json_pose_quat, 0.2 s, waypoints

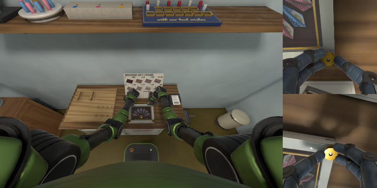R 568 -117 867, 1 -6 -100, 28 -96 6, 15, tips 0 -17 144, 12 14 146, -12 16 146. L 567 123 866, -1 -5 -100, 14 99 -5, 14, tips 0 15 144, 12 -16 146, -12 -16 146. Base. Head 0 57. Camera 126 1 1786, 53 0 -85, 0 -100 0
{"right": {"position": [0.568, -0.117, 0.867], "rotation": [0.028, 0.989, 0.142, 0.000], "gripper": 0.015, "thumb": [0.000, -0.017, 0.144], "index": [0.012, 0.014, 0.146], "middle": [-0.012, 0.016, 0.146]}, "left": {"position": [0.567, 0.123, 0.866], "rotation": [0.005, -0.070, -0.997, 0.025], "gripper": 0.014, "thumb": [0.000, 0.015, 0.144], "index": [0.012, -0.016, 0.146], "middle": [-0.012, -0.016, 0.146]}, "base": [0.000, 0.000, 0.000], "head": [-0.002, 1.001]}

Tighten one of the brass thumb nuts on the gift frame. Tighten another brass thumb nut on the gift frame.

{"right": {"position": [0.569, -0.117, 0.866], "rotation": [0.024, 0.984, -0.175, -0.005], "gripper": 0.000, "thumb": [0.000, -0.006, 0.140], "index": [0.012, 0.009, 0.144], "middle": [-0.012, 0.008, 0.143]}, "left": {"position": [0.567, 0.122, 0.865], "rotation": [0.009, -0.379, -0.925, 0.023], "gripper": 0.000, "thumb": [0.000, 0.006, 0.141], "index": [0.012, -0.008, 0.143], "middle": [-0.012, -0.009, 0.144]}}
